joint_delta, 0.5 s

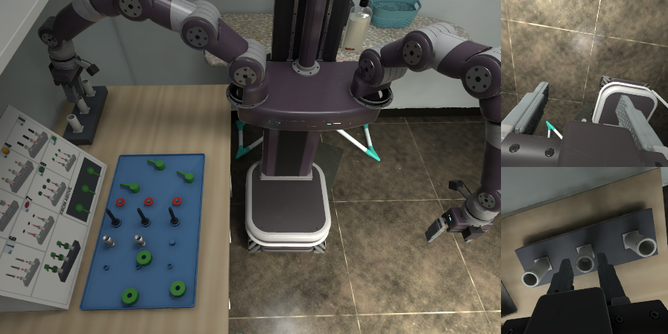R joints 94 47 6 67 1 50 -1, 29 -747 904, -1 -17 -99, -100 6 0, 35. L joints 26 42 21 87 1 30 -27, 450 371 777, 0 0 -100, 0 -100 0, 94. Torso joints 635. Base. Camera 839 -182 1633, -59 0 -81, -1 100 1

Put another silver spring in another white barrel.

R419391538618495452537500 B500500500
